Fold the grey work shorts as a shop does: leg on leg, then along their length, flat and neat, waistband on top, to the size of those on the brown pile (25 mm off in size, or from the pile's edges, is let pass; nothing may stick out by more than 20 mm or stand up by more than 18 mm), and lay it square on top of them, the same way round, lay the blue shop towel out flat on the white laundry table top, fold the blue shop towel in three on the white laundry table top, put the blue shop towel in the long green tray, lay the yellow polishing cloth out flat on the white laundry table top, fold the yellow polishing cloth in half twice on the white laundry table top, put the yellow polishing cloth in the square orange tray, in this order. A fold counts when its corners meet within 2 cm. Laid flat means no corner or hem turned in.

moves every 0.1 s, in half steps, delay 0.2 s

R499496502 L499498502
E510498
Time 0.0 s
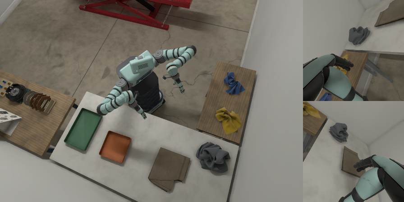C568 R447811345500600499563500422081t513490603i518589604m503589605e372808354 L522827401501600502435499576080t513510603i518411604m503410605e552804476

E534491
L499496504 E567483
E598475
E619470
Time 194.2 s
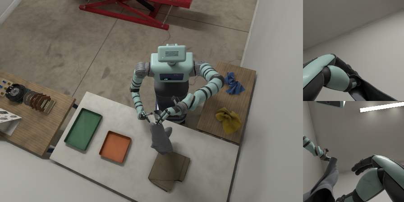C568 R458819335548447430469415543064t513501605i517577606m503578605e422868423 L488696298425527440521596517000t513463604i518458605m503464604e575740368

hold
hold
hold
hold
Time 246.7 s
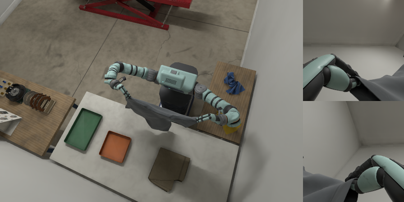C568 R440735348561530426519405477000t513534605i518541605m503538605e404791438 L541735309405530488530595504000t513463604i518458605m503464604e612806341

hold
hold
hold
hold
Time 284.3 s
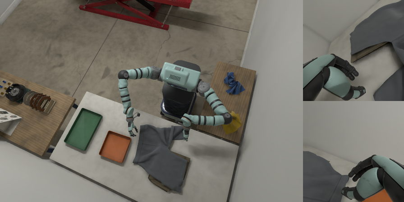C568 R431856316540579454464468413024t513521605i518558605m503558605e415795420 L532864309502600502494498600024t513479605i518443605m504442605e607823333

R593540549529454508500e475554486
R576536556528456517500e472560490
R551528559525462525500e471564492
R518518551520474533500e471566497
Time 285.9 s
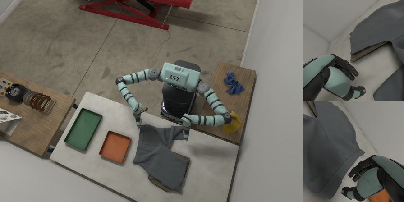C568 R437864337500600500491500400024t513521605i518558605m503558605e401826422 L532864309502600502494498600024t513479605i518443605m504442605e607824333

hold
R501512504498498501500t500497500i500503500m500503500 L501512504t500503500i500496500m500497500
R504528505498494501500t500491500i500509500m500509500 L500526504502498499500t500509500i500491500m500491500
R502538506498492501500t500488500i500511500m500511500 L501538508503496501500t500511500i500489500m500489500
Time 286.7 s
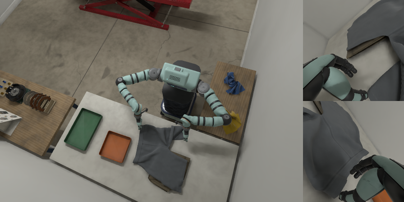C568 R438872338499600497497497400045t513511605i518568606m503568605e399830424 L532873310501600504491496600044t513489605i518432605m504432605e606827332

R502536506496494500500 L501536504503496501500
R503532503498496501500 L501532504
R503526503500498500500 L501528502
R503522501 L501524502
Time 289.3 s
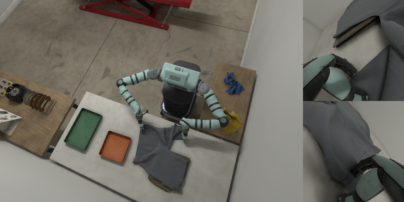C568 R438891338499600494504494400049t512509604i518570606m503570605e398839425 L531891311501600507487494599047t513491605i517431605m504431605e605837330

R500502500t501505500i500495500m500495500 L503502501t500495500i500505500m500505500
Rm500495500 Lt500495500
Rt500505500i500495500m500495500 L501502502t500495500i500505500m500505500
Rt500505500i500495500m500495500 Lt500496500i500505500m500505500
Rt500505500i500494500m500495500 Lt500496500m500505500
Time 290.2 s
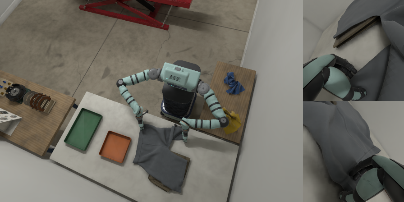C568 R438891338499600494504494400035t512513605i518560606m503560605e398839425 L532892310501600506487494599032t513483605i518434605m504441605e605837330

Rt500505500i500493499m500495500 Lt500495500i500506500m500505500
Rt500505500i500492499m500495500 Lt500495500m500505500
Rt500506500i500492499m500495500 Lt500495500i500506500m500505500
Rt500506500m500495500 Lt500495500i500507500m500505500
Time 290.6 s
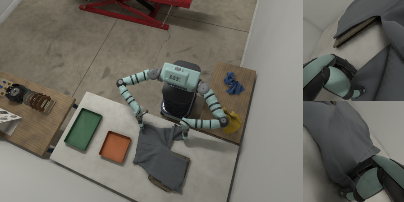C568 R438891338499600494504494400024t513518605i518554606m503554605e398839425 L532891310501600506487494599024t513478605i518437606m504447605e605837330

Rt500506500i500494500m500495500 Lt500494500i500507500m500505500
Rt500506500i500494500m500495500 Lt500494500i500508500m500505500
Rt500507500i500493500m500495500 Lt500494499i500509499m500505499
Rt500507500i500497499m500495500 Lt500493499i500509499m500506499
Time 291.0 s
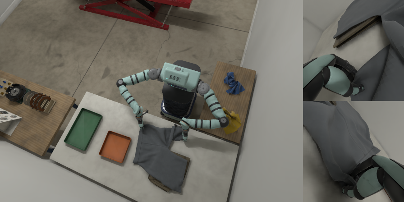C568 R438891338499600494504494400013t513524605i518549606m503549605e398839425 L532891310500600506487494599013t513473605i518441606m504453606e605837330

Rt500507500m500494500 Lt500493499i500508499
Rt499508499m500494500 Lt500498500i500507500m500506500
Rt499509499m500498499 Lt500499499i500507499m500506499
Rt500509497i500495498m500497498 Li500508499m500506499
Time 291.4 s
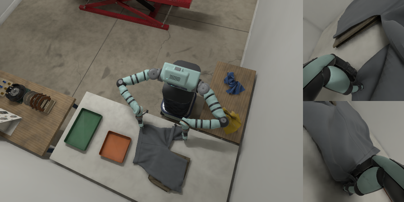C568 R438891338499600494504494400004t513529606i518547606m503544606e398839425 L531891311501600507487493599005t513471605i518450606m503456606e605837330

Rt502523491i499486495m501492496 Li500508499
Rt504534483i498478490m501488494 Li500508498
Rt505538479i497476488m501487493 Li499508498
Lt501489497m501505497
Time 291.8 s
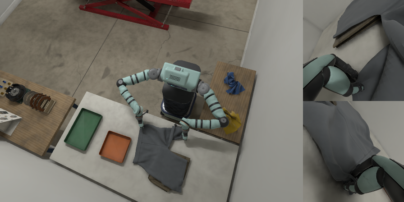C568 R438891338499600494504494400000t513531606i519545606m504542605e398839425 L532891310501600507487493599003t513473605i518455606m503460606e605837330

Ri498478487 Lt502476491i498515493m501509495
Rm500488493 Lt504465483i497522488m502512492
R498500501 L501498502t504464481i498524487m501513492
R499496503i498477487 L501494502
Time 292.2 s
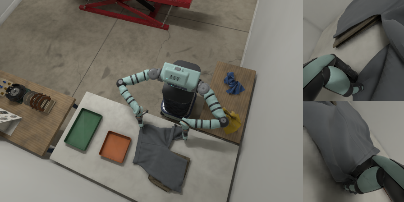C568 R438891338499600494504494400000t513531606i518544605m504541605e398839425 L532892310501600507487493599001t513473605i516457606m505461606e605837330

R499490503 L503490503t504465481
R501482504 L506484504t504464481
R504480505 L506480504i497523487
R504482505 L505482507
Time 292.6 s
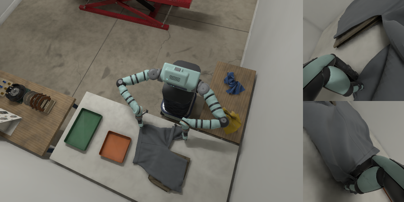C568 R438890338499600494504494400000t513531606i518544605m503541605e398838425 L532890311501600507487493599000t514472605i518458605m503461606e605836330

R504486505500502500500 L507486508499504498500
R506490504500506500500t505538478 L510488509499508498500
R507494506500508500500 L514490509500510500500
R510496509502510499500 L520490513500512500500
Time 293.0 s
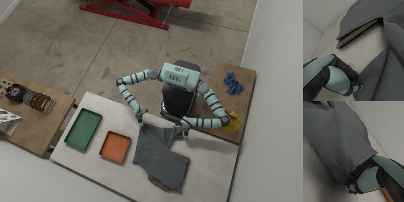C568 R439886339499600494503494400000t513531606i518543605m503541605e398837426 L533887312502600506489494599000t514471605i518458605m503461606e607834331

R513494510502510499500 L526490518500514500500
R510494509501510502500 L532492520500514500500
R511496511501510502500 L534492521502514499500
R513496510502510499500 L533492519502514499500
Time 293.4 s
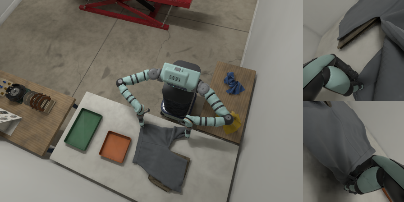C568 R441886341499600495495495400000t513530606i518543605m503540604e398836425 L538886315502600506499494600000t514471605i518458605m503461606e613833334

R513494510502510499500 L533492517500512500500
R511494511500510500500 L530492516500512500500
R510494509502510499500 L529492514503514501500
R512492508503510501500 L529490514503514501500
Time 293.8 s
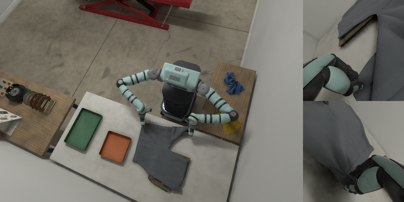C568 R443885343499600496488496401000t513530606i518543605m503540604e399836423 L546884318503600506509494599000t514471605i518458605m503461606e622831340

R512492508503512501500 L527488515504512499500
R512492508502512499500 L525484514504510499500
R512492508502512499500 L525484514502512499500
R514490507502512499500 L525484514502512499500
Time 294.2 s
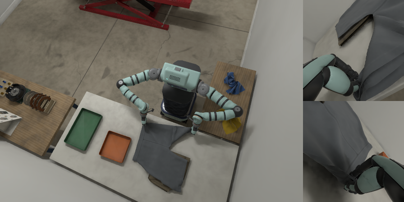C568 R446884344498600497479497402000t513531605i518543605m503540604e400835421 L552882321504600508519492598000t515471605i518458605m503461606e630828347

R512492508504510499500 L520486512502510499500
R509492507502508499500 L514488509502508499500
L509492507
R501496504t505538479 L503494503
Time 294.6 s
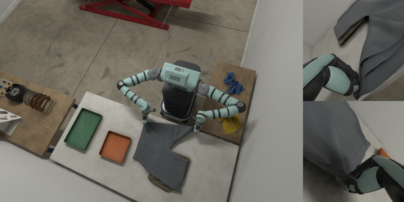C568 R449883345499600499471499404000t513531605i518543605m503540604e401834418 L557880324505600509527491596000t515471605i518458605m503461606e636824354

hold
hold
hold
hold
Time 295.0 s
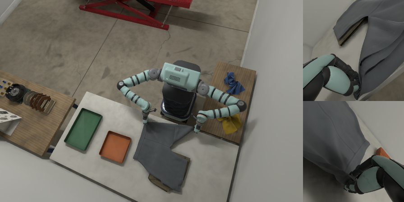C568 R449882346499600499470499405000t513531605i518543605m503540604e401834417 L557879324505599509528490596000t515471605i518458606m503461606e637823356

hold
hold
hold
hold
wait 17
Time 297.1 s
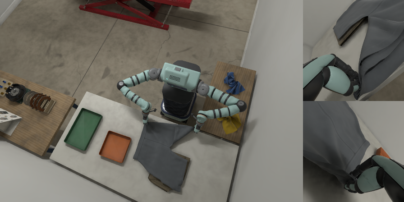C568 R449882346499600499470499405000t513532605i518543605m503541605e401834417 L557879324505599509528490596000t515471605i518458606m503461606e637823356

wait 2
R500494500500502500500 L503488501500502500500
R502488499 L506476500498504501500
R506482498500504500500 L508468499496504501500
R507478495500504500500 L509464496496504501500
R504478494500504500500 L509460494496504501500
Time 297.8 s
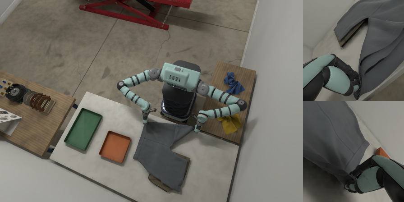C568 R450881345499600500469499405000t513532605i518543605m503541605e402833417 L558876323505600508530491595000t515471605i518458606m503462606e638822357

R504478494500506500500 L508458493494504502500
R504478494 L507458491494504502500
R502480495500504500500 L507460491496506501500
R502480493500504500500 L507462491496506500500
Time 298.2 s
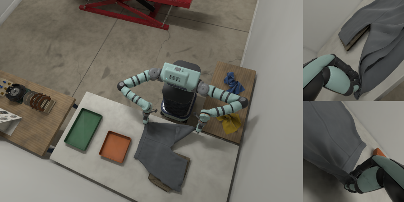C568 R451877343499600500465499406000t513532605i518543605m503541605e403831414 L560868322503600505533495594000t515471605i518458606m503462606e640819362

R502478493500504500500 L509462490494504500500
R500478494498504501500 L507462491
R500478494 L504462490496502501500
R500478494498502501500 L501464487496502501500
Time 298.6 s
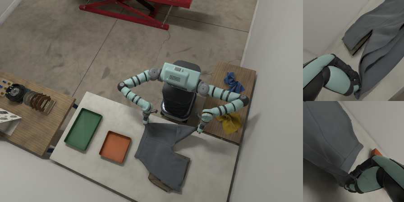C568 R452873341499600500462500407000t513532605i518543605m503541605e404829412 L561861319503600501536498593000t515471605i518458606m503462605e641817364

R500478494496500501500 L500464485496500501500
R499478492496500501500 L498464484496500501500
R499478492496500501500 L496464480496500501500
R499478492496500501500 L496464478496500501500
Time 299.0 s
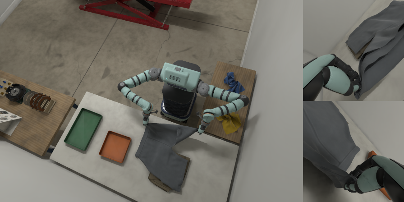C568 R452869339498600498462497408000t513532605i518543605m503541605e405827411 L561853316501600499536500593000t515471605i518458606m503462605e640817364

R498476490496500501500 L495464476496500500500
R496478489496500501500 L492466475496500500500
R494480490496500501500 L492466475494500502500
R494480491496500501500 L492466475
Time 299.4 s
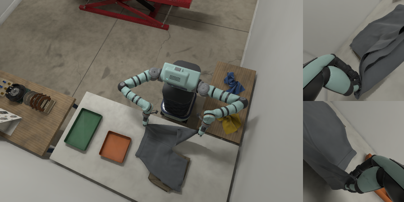C568 R452864336497600495461495408000t513532605i518543605m503541605e406825410 L559846310501600497537503593000t515471605i518458606m503462605e638817360

R494478491496500501500 L492468475496500501500
R494480490496500501500 L492472475494500502500
R496482489496500501500 L493474477
R496482489494500502500 L493476477496500500500e484498481
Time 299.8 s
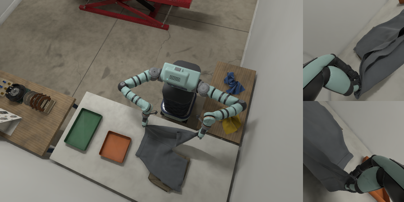C568 R451860334497600493461492408000t513532605i518543605m503541605e407823409 L557840304499600494537506593000t515471605i518458606m503462605e635818355

R493482488 L494478474496500500500
R495482487496500501500 L492476473496500501500
R494484485496500501500 L490476474494500502500
R492486484496500501500 L487478473
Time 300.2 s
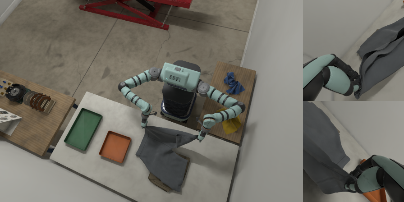C568 R450857330495599491461490408000t513532605i518543605m503541605e408822408 L555836298499600492537508593000t515471605i518458606m503462605e632818352

R491486482496500501500 L486478471496498501500
R491486482496500501500 L487478468494498502500
R491486482494500502500 L487478468
R491486482 L487480468496500501500
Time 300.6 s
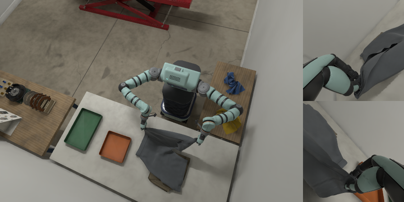C568 R448854326494599488461487409000t513532605i518543605m503541605e409822407 L552832291497599490536511593000t515471605i518458606m503462605e627818347

R490486480496500501500 L487482468494500502500
R490488480496500501500 L487484467
R490488480496500501500 L486484469496500500500
R492490484496500501500 L486486475496500500500
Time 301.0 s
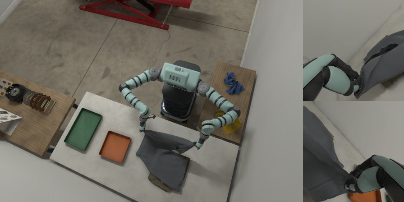C568 R446852321493599486461484409000t513532605i518543605m503541605e410821405 L549828284496599487536514592000t515471605i518458606m503462605e622819343

R494492490 L492488484496500501500
L498490494
R499496503498500501500 L500494500
hold
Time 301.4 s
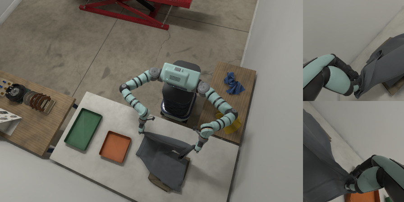C568 R445850317493599484462483409000t513532605i518543605m503541605e411821403 L547826278495599485536515592000t515471605i518458606m503462605e617819339

hold
hold
hold
hold
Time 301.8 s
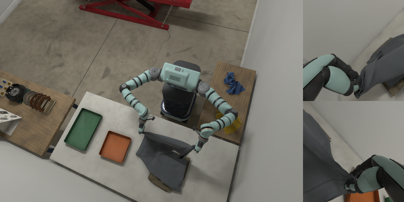C568 R445850318492598484462482409000t513532605i518543605m503541605e411821404 L546826278495599485536516592000t515471605i518458606m503462605e617819339

hold
hold
hold
hold
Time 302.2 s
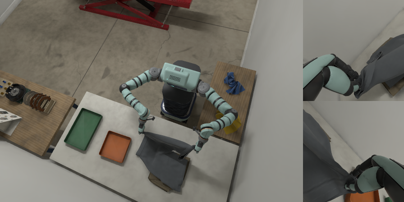C568 R445850318492598484462482409000t513532605i518543605m503541605e411821404 L546826278495599485536516592000t515471605i518458606m503462605e617819339

hold
hold
hold
hold
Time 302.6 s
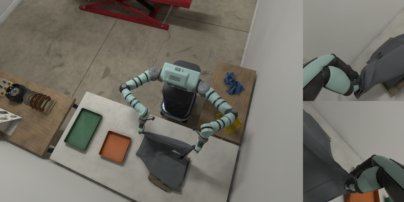C568 R445850318492598484462482409000t513532605i518543605m503541605e411821404 L546826278495599485536516592000t515471605i518458606m503462605e617819339

hold
hold
hold
hold
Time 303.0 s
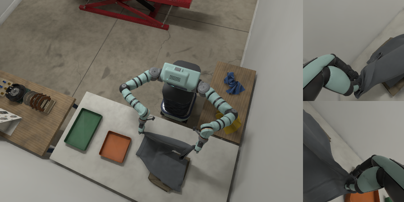C568 R445850318492598484462482409000t513532605i518543605m503541605e411821404 L546826278495599485536516592000t515471605i518458606m503462605e617819339

R496498495 L499500496
R493500488 L496504489
R493504481 L494508481498500501500
R490506476 L493508477
R490504476 L490508474
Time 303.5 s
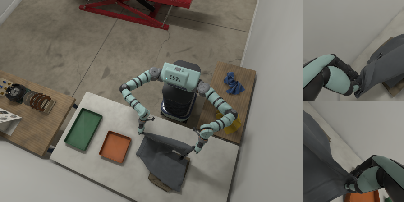C568 R444851316492598484462482409000t513532605i518543605m503541605e412822403 L546827277496599485536516592000t515471605i518458606m503462605e616820338

R489502477 L489508472498500501500
R489504477 L490510474
R490506476 L492510473
R490506476 L490510474496500501500
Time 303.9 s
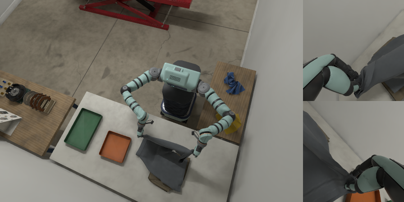C568 R442852310493598484462483409000t513532605i518543605m503541605e413823400 L544830270495599484536516592000t515471605i518458606m503462605e612822336

R489504477e515502483 L490510474
R489504477 L490510474
R489502477 L490510474
R489504477 L489512472496500500500
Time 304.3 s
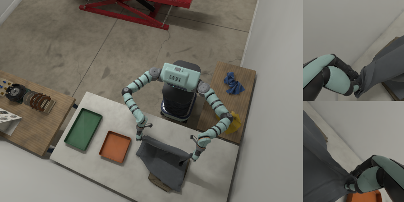C568 R439855304493598484462483409000t513532605i518543605m503541605e416824396 L541833264494598483536518591000t515471605i518458606m503462605e608824333

R490504476 L492510473
R493504481 L494506479
R496500491 L496504489
R497498497 L499498496
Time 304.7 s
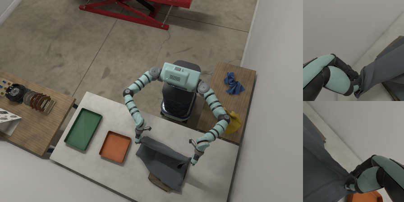C568 R437856298493598484462483409000t513532605i518543605m503541605e419826393 L539837257495598482536519591000t515471605i518458606m503462605e603826331

R499496503
L500496504
hold
hold
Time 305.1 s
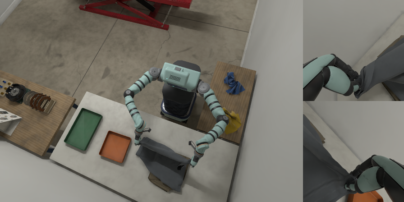C568 R436857296492598484462482409000t513532605i518543605m503541605e420826392 L538837255495598482536519591000t515471605i518458606m503462605e602826330

hold
R500496504 L502496506
R501496508 L503494507 B502500500
R504496509 L504494509 B504500500
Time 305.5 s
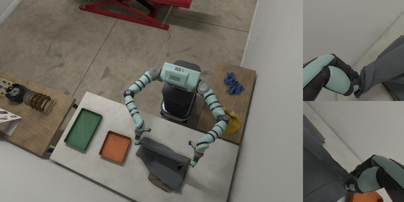C568 R436857296492598484462482409000t513532605i518543605m503541605e420826392 L538838255495598482536519591000t515471605i518458606m503462605e602827330

R504498509 L502498510 B505500500
R503498514 L505498513 B506499500
R505496517 L507494517 B508499500
R506496521 L506494521 B509500500
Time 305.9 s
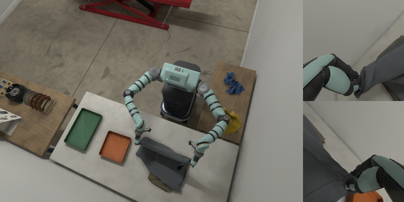C568 R437857296492598484462482409000t513532605i518543605m503541605e419826391 L538838255495598481536519591000t515471605i518458606m503462605e603827329

R508498520 L508496520 B510500500
R511496522 L511496522 B511499500
R510496524 L511496523 B512499500
R508496527 L510496526 B513499500
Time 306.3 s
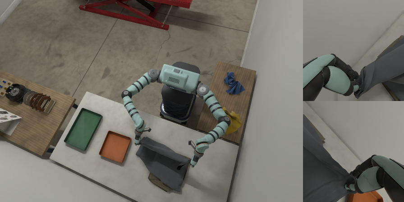C568 R436857296492598484462482409000t513532605i518543605m503541605e415825390 L538837255495598481536519591000t515471605i518458606m503462605e605826327

R510496526 L511496528 B513499500
R511498528 L512496530 B514499500
R512496530 L514496531 B515499500
R513496532 L514496529 B516500500
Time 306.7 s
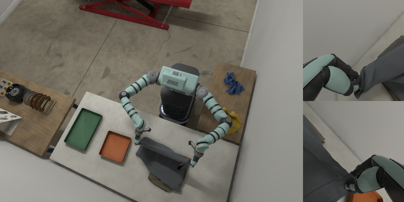C568 R436857296492598484462482409000t513532605i518543605m503541605e410824388 L538838255495598481536520591000t515471605i518458606m503462605e607826325

R513498532 L512496530 B516500500
R513498532 L514496531 B516499500
R513496532 L513494533 B516499500
R513496532 L513494533 B516499500
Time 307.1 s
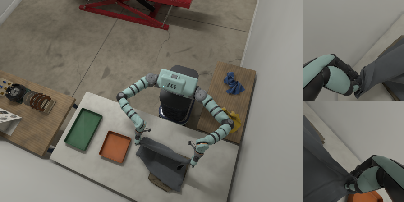C568 R436857296492598483462482409000t513532605i518543605m503541605e405823384 L538838255495598481536520591000t515471605i518458606m503462605e610825322

R513496532 L515496533 B516499500
R513496532 L514496531 B516499500
R513496532 L512496530 B516499500
R512498530 L512496530 B516499500
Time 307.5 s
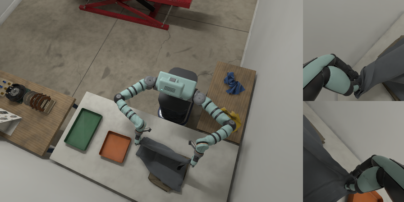C568 R436857296492598483462482409000t513532605i518543605m503541605e400821381 L538838255495598481536520591000t515471605i518458606m503462605e612824319

R511498528 L512494530 B515499500
R510496526 L511494528 B514499500
R511496528 L513496527 B513499500
R510496526 L512496525 B512499500
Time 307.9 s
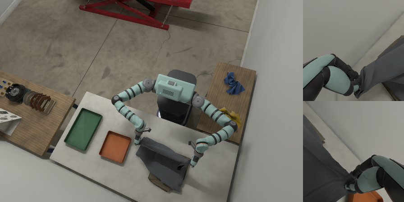C568 R436857296492598484462482409000t513532605i518543605m503541605e396820377 L538838255495598481536520591000t515471605i518458606m503462605e613822317

R509496522 L509496522 B511500501
R508496520 L508496520 B511500501
R507496519 L509496518 B510499500
R505498517 L507496517 B508499500
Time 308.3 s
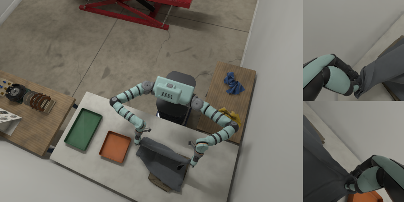C568 R436857296492598483462482409000t513532605i518543605m503541605e393819373 L538837255495598481536520591000t515471605i518458606m503462605e615821316

R504498516 L503494518 B507500500
R506496515 L506494515 B506500500
R504496509 L506496509 B504500500
R500496506 L502496506 B502500500
